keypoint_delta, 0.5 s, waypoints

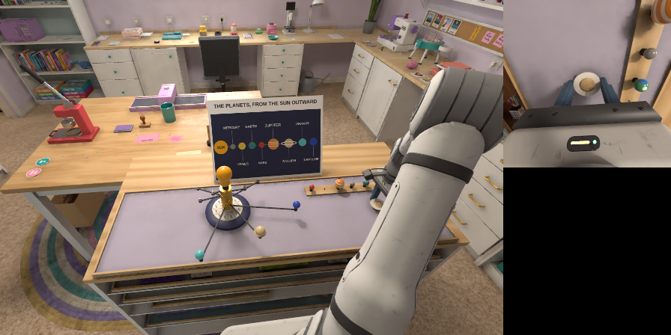R 428 633 511, 0 100 0, -17 0 99, 49. Base. Camera 658, 0 67 74, 100 0 0

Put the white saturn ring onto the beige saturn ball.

R501486500499500505501500496 B500500500
